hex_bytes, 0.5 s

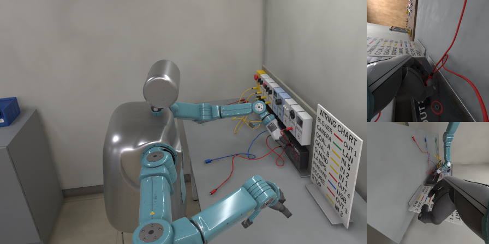R 249 692 783, 67 74 6, -9 0 100, 15, tips 17 26 106, 17 68 108, 6 43 74. L 421 850 1392, 59 81 3, -6 0 100, 2, tips 21 -34 107, 18 -57 108, 6 -45 63. Base. Camera 921, -4 44 90, 100 9 0

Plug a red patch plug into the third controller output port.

800800800800800800D888008008008008008008008008007C87FD82E800800800FFF800800800800800800800800800800800800
